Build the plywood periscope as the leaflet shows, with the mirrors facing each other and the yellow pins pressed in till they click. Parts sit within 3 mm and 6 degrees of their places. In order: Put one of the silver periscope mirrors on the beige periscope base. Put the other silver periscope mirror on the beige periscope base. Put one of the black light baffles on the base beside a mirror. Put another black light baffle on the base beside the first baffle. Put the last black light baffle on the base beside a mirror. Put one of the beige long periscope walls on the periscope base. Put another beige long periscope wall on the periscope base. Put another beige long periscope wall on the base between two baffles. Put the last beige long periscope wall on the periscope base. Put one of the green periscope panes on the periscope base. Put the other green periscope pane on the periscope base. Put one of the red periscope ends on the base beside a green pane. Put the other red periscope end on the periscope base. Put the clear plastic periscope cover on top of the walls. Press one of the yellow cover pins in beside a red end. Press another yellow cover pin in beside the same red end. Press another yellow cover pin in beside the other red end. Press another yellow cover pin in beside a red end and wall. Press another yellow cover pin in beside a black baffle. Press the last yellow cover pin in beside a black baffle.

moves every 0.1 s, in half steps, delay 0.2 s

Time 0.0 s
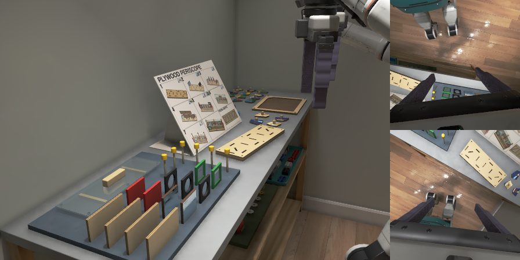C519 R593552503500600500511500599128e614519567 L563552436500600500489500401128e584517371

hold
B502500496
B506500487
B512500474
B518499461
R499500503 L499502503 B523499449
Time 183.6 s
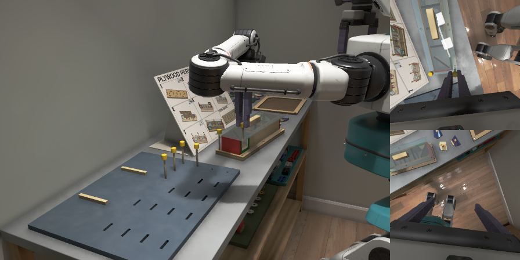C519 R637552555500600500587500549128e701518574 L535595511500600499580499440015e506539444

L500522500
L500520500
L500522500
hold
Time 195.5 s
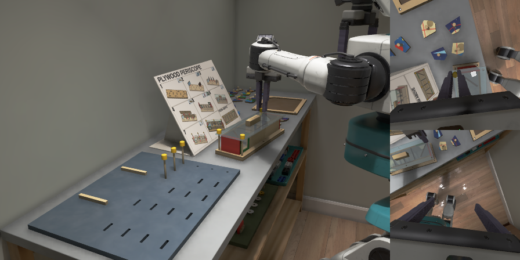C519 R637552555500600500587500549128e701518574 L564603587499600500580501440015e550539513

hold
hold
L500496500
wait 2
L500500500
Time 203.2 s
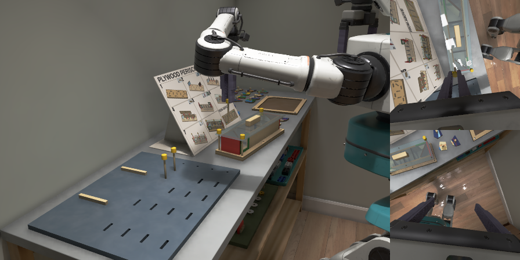C519 R637552555500600500587500549128e701518574 L528578532500600496579498439015e510530464

L588500568
L588500568504500501500
L590500567
L590500567
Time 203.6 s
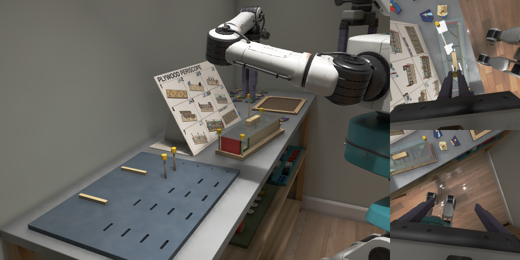C519 R637552555500600500587500549128e701518574 L545578545500600497579498439015e518527482

L588500566
L581500564504500499500
L575502557
L561508547
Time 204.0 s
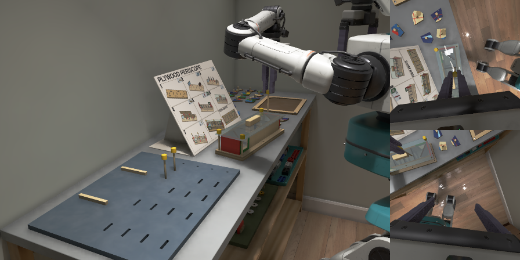C519 R637552555500600500587500549128e701518574 L565578560500600498580499439015e532525498

L545514535502500501500
L525518520
L509518508
L501512502
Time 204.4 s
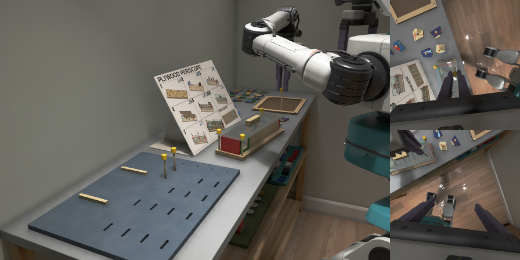C519 R637552555500600500587500549128e701518574 L581579572500600499580499439015e545525508

hold
hold
L500500500
hold
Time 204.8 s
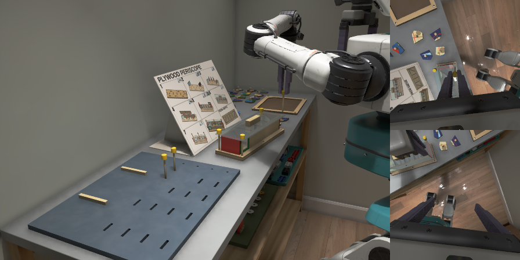C519 R637552555500600500587500549128e701518574 L582582573500600500580500439015e545526508

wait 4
L502510499
L502522499
L500534500
L498540501
L498552501
L498558501
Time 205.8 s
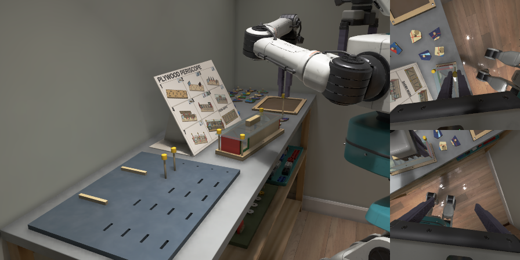C519 R637552555500600500587500549128e701518574 L582586573500600500580500439015e545529509

L500552500
L500540500
L500528500
L500522500
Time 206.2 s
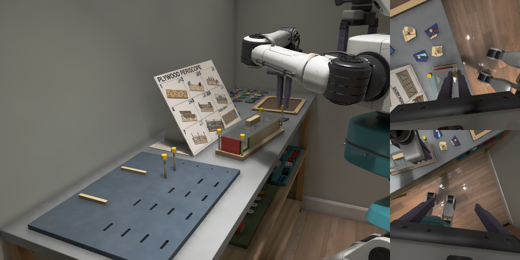C519 R637552555500600500587500549128e701518574 L582598573500600500580500439015e543534509

L500520500
L500522500
hold
hold
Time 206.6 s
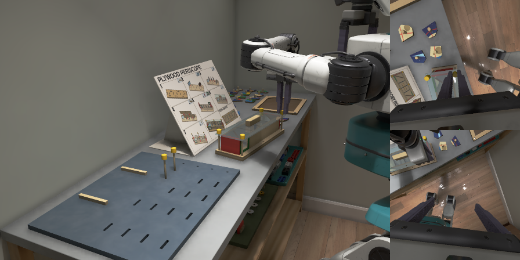C519 R637552554500600500587500549128e701518574 L582602573500600500580500439015e543537509

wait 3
L500502500
L499494498
hold
L500494500
hold
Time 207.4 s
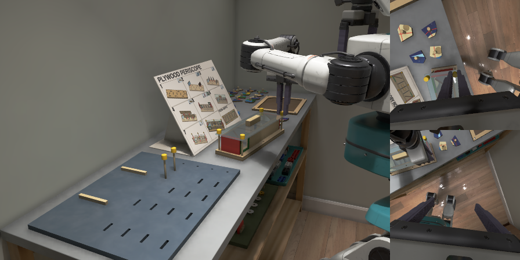C519 R637552555500600500587500549128e701518574 L582603573500600500580500439015e543537509

hold
hold
hold
L500496500
hold
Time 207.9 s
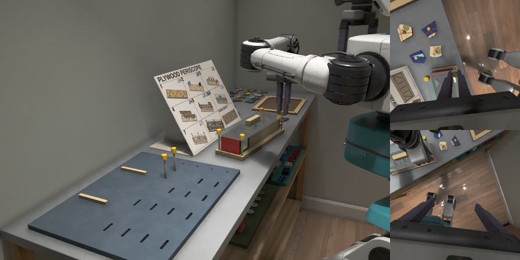C519 R637552555500600500587500549128e701518574 L582602573500600500580500439015e543537509

hold
L500500500
L500504500
hold
L500500500500500500514
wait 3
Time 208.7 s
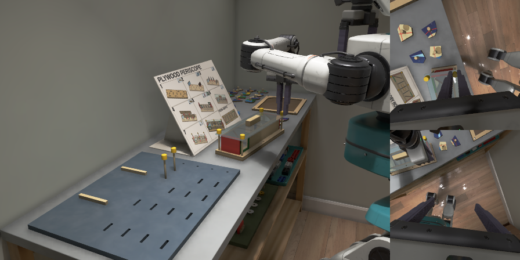C519 R637552555500600500587500549128e701518574 L582603573500600500580500439015e543537509

hold
hold
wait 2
L499478498
L494458495
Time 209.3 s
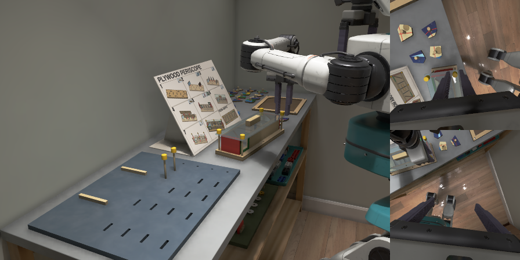C519 R637552555500600500587500549128e701518574 L582603573500600500580500439029e543537509

L470458475
L444476452
L426488438
L422496433
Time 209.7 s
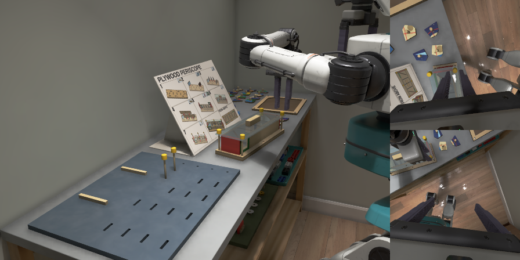C519 R637552555500600500587500549128e701518574 L581597572500600500580500439029e540534507

L420500432e433496428
L417500430
L417500430
L419500430
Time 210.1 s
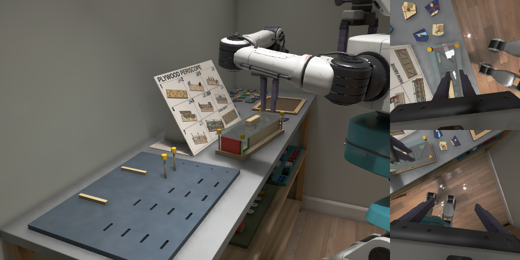C519 R637552555500600500587500549128e701518574 L562595557500600501580501439029e524533492

L419502430
L419500430
L419500430
L417500430
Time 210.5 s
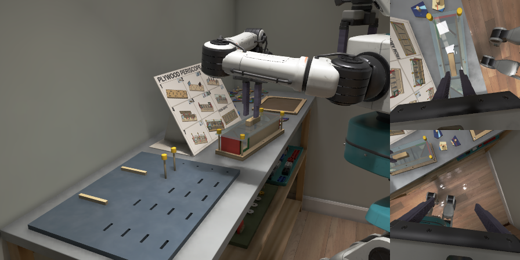C519 R637552555500600500587500549128e701518574 L544595541500600501580500439029e513534473

L418500432
L420500432
L419500430e494504421
L417500430e499502423
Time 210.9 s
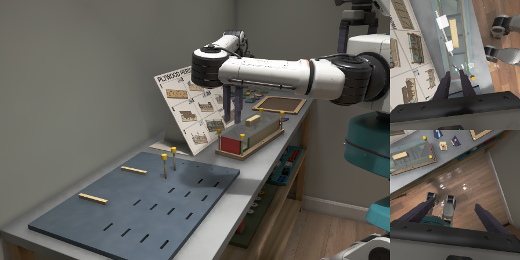C519 R637552555500600500587500549128e701518574 L527595526500600500580500439029e507537454

L417500430e503504424
L420500432
L420500432
L420500434
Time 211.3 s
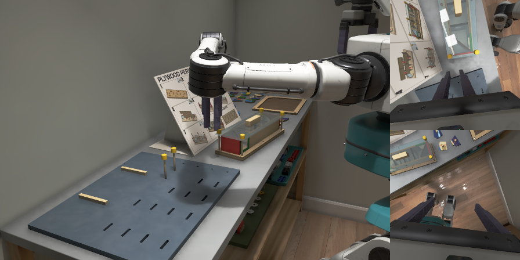C519 R637552555500600500587500549128e701518574 L509595511500600500580500439029e507538436

L425500436
L433502442
L445502454
L456504465
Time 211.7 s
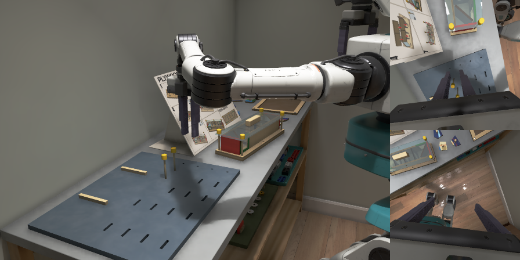C519 R637552555500600500587500549128e701518574 L491595496500600500580500439029e508540424

L475510478
L489514491
L495510497
hold
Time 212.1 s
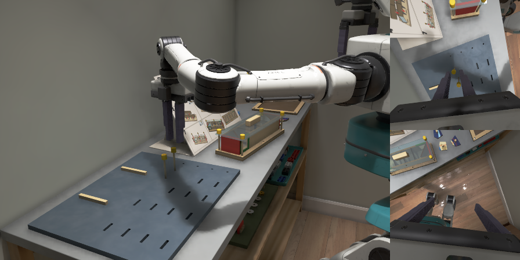C519 R637552555500600500587500549128e701518574 L482595489500600500580500439029e510541420

hold
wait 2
L499512502495500497500
L497524505491498496500
L497532505
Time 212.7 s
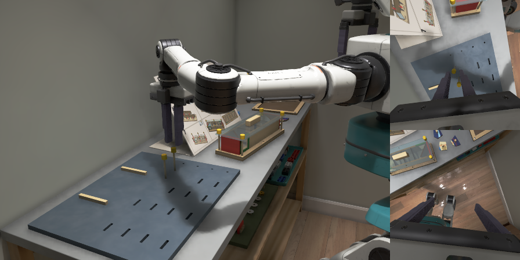C519 R637552555500600500587500549128e701518574 L481597488500600500580500439029e510541419

L499530502496500499500
L499518498
L500506500
hold
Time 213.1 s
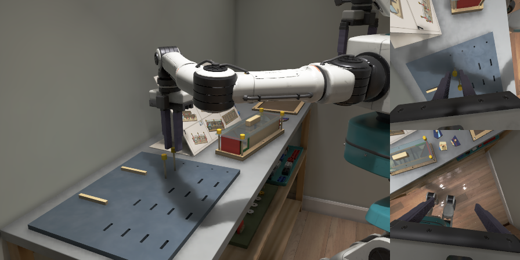C519 R637552555500600500587500549128e701518574 L481602489502600495580496440029e509542423

L500500500500500500471
hold
hold
hold
hold
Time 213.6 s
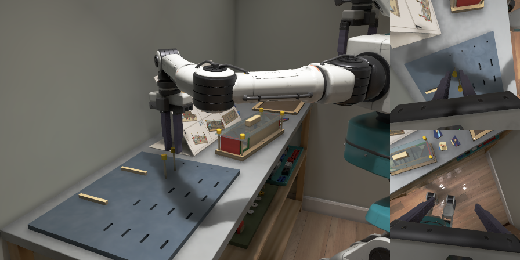C519 R637552555500600500587500549128e701518574 L481604489502600494580495440029e509542423

hold
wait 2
L501476502
L499452502
L499432502
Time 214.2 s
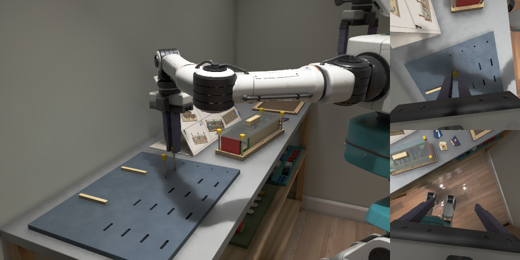C519 R637552555500600500587500549128e701518574 L481604489502600494580495440015e509542423

L501420502500500500500
L509416508e497474520
L518420520
L540446545500500500500
